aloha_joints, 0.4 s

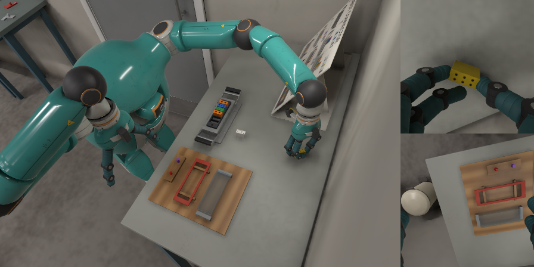R joints 132 83 -60 110 127 -115 -21, 373 -233 260, 0 0 -100, 0 100 0, 126, tips 0 -75 146, 12 74 147, -12 74 147. L joints 122 42 -95 51 -69 80 96, 674 132 31, 8 -7 -99, 47 88 -3, 17, tips 0 17 144, 12 -24 147, -12 -8 143. Torso joints 406. Base. Camera 785 -373 793, -45 42 -79, 80 58 -15
[2.126, 0.728, -1.656, 0.894, -1.201, 1.392, 1.667, 0.13, 0.000, 0.017, 0.144, 0.012, -0.024, 0.147, -0.012, -0.008, 0.143, 2.302, 1.441, -1.049, 1.922, 2.216, -2.008, -0.372, 1.00, 0.000, -0.075, 0.146, 0.012, 0.074, 0.147, -0.012, 0.074, 0.147, 0.406, 0.000, 0.000, 0.000]

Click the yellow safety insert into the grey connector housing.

[2.157, 0.728, -1.646, 0.869, -1.192, 1.433, 1.656, 0.01, 0.000, 0.004, 0.139, 0.012, -0.003, 0.140, -0.012, -0.007, 0.143, 2.302, 1.441, -1.049, 1.922, 2.215, -2.008, -0.372, 1.00, 0.000, -0.075, 0.146, 0.012, 0.074, 0.147, -0.012, 0.074, 0.147, 0.406, 0.000, 0.000, 0.000]
